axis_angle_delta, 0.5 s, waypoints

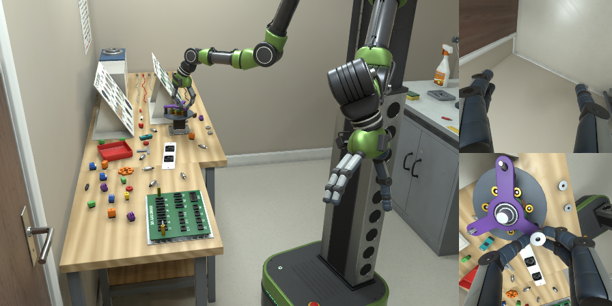R 425 -607 950, -6 4 -100, -84 54 7, 18, tips 0 -16 145, 12 20 146, -12 18 147. L 532 686 1184, 33 34 -88, -94 6 -33, 126, tips 0 75 145, 12 -74 147, -12 -74 147. Base. Camera 1101 1258 1654, -40 -81 -43, -90 44 1

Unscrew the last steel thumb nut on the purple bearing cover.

right position: -0.1 0.1 0.1; rotation: 0.00 0.00 1.00 20.6; gripper: 0.3; thumb: 0.0 0.6 -0.2; index: 0.0 -0.5 -0.1; middle: 0.0 -0.7 -0.2
left position: 0.0 0.0 0.0; rotation: -1.00 -0.01 -0.01 0.1
base: 0.0 0.0 0.0
